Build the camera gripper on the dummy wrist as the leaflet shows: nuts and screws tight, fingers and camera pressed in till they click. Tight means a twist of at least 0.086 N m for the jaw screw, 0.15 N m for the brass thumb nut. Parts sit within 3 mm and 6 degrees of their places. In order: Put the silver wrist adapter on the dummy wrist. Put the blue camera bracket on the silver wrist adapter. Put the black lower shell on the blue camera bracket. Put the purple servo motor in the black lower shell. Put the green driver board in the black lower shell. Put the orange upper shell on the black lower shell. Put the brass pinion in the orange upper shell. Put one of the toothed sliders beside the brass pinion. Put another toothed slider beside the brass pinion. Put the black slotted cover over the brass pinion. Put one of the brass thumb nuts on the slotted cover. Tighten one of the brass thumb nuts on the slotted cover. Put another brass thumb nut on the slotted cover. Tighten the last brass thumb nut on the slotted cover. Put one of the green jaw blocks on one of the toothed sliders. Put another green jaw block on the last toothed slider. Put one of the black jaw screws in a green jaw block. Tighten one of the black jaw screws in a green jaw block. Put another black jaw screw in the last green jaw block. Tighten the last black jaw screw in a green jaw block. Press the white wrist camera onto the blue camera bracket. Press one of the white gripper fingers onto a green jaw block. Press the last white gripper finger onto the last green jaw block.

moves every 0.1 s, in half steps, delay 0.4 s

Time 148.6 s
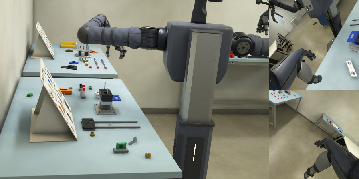C516 R685553794500600500492500600096t515488623i521606624m504606625r487607622l472604602e715563724 L477604797500600500404500527063t515492625i524414625m507414626r490460566l479461559e442568732

B568500501
B565500501
B560500501
B555500500
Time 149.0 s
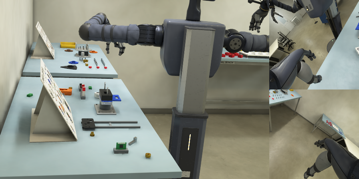C516 R682553824500600500492500600096t515488623i521606624m504606625r487607622l472604602e712563753 L474604826500600500404500527063t515492625i524414625m507414626r490460566l479461559e440568760

B548500500
B540500500
B531500501
B521500500
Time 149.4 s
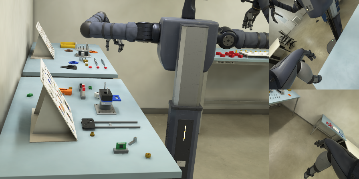C516 R680553853500600500492500600096t515488623i521606624m504606625r487607622l472604602e710563782 L471605854500600500404500527063t515492625i524414625m507414626r490460566l479461559e437568788

B511500500
B504500501
B500500505
B500500510
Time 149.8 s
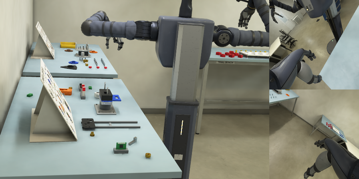C516 R678554871500600500492500600096t515488623i521606624m504606625r487607622l472604602e708563799 L470605871500600500404500527063t515492625i524414625m507414626r490460566l479461559e436568805

B501500515
B502500520
B502500525
L497500499 B502500530
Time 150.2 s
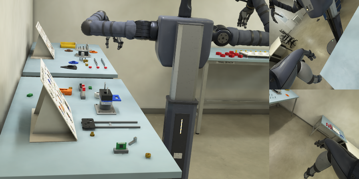C516 R677553873500600500491500600096t515488623i521606624m504606625r487607622l472604602e708563803 L469604873500600500404500526063t515492625i524414625m507414626r490460566l479461559e436568807

R499498498 B503500535
B504500539
B504500544
R497502503 B504500548
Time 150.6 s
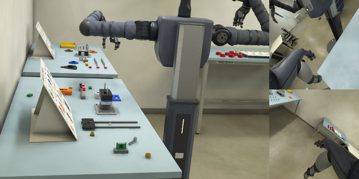C516 R671553880500600500486500599096t515488623i521606624m504606625r487607622l472604602e706563811 L464604868500600500402500521063t515492625i524414625m507414626r490460566l479461559e434568800

L499500498 B504500553
B505500557
B505500561
B506500564
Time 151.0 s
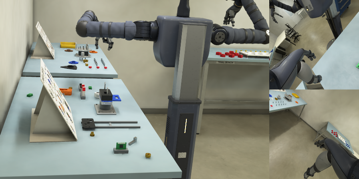C516 R658553892500600500474500597096t515488623i521606624m504606625r487607622l472604602e700563828 L453604856500600500400500509063t515492625i524414625m507414626r490460566l479461559e431568786

L500500500500498500500 B506500567
B506500571
L499500498 B506500574
R499498498 B507500577
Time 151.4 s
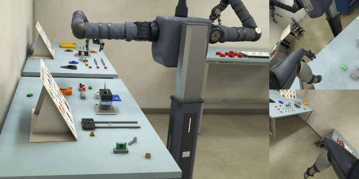C516 R636553906500600500459500591096t515488623i521606624m504606625r487607622l472604602e688563850 L440604837500600500400500493063t515492625i524414625m507414626r490460566l479461559e430568764

B507500579
B507500581
B507500583
B508500586
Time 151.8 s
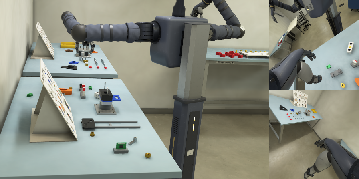C516 R605553919500600500441500581096t515488623i521606624m504606625r487607622l472604602e668563875 L428604811500600500404500471063t515492625i524414625m507414626r490460566l479461559e434568737

B508500587
B508500588
B508500589
B508500590
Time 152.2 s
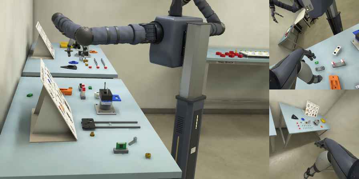C516 R568553926500600500423500564096t515488623i521606624m504606625r487607622l472604602e640563898 L422604778500600500414500450063t515492625i524414625m507414626r490460566l479461559e445568708

B508500590
B508500590
B508501589
B508501589
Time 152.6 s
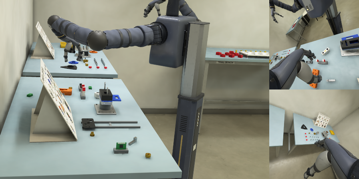C516 R527553923500600500409500542096t515488623i521606624m504606625r487607622l472604602e604563914 L424604743500600500429500429063t515492625i524414625m507414626r490460566l479461559e464568681

B508501587
B507501586
B507501584
L502500499 B507500582
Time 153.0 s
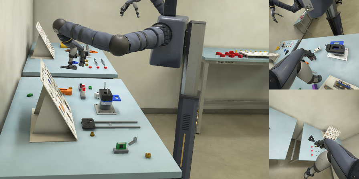C516 R488553910500600500402500517096t515488623i521606624m504606625r487607622l472604602e565563921 L435604708500600500450500413063t515492625i524414625m507414626r490460566l479461559e490568659

B508500579
B507500577
B507500574
B506500571
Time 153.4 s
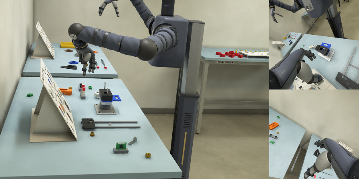C516 R455553887500600500400500492096t515488623i521606624m504606625r487607622l472604602e526563918 L455604679500600500474500403063t515492625i524414625m507414626r490460566l479461559e520568645

B506500568
B506500565
B506500560
L498500501 B505500556
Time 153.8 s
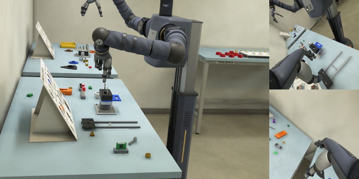C516 R431553860500600500405500470096t515488623i521606624m504606625r487607622l472604602e493563906 L477605657500600500496500400063t515492625i524414625m507414626r490460566l479461559e549568639

R501500502 B505500552
B504500548
B504500543
B504500539
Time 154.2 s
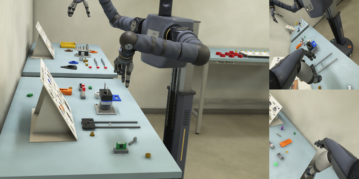C516 R416553834500600500412500452096t515488623i521606624m504606625r487607622l472604602e468563891 L500604644500600500516500401063t515492625i524414625m507414626r490460566l479461559e574568640

B503500534
L498500501 B502500529
R501500502 B502500523
R502500504 L499498503 B502500519
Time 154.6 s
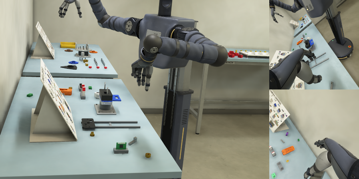C516 R408553813500600500420500440096t515488623i521606624m504606625r487607622l472604602e451563876 L519605637500600500530500405063t515492625i524414625m507414626r490460566l479461559e593568643

L498498501500502500500 B502500514
R499500503 L498500501 B501500509
L498500501
hold
